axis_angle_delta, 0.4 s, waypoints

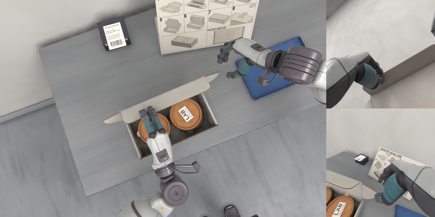R 823 -129 269, 1 33 -94, 100 1 1, 36, tips 22 30 153, 30 86 155, 6 86 154. L 769 181 278, 93 0 -37, -37 -2 -93, 0, tips 22 -53 152, 31 -70 156, 6 -71 155. Base. Camera 636 189 1079, 17 -7 -98, -39 -92 0

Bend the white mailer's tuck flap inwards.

right position: 0.2 0.0 -0.1; rotation: 0.01 0.99 0.12 0.1; gripper: 3.7; thumb: 0.0 0.0 0.0; index: 0.0 0.0 0.0; middle: 0.0 0.0 0.0
left position: 1.1 -0.1 -4.5; rotation: 0.03 -1.00 -0.01 13.7; thumb: 0.3 -2.3 -1.0; index: -0.3 2.1 -0.9; middle: 0.1 1.1 -0.5
base: 0.0 0.0 0.0
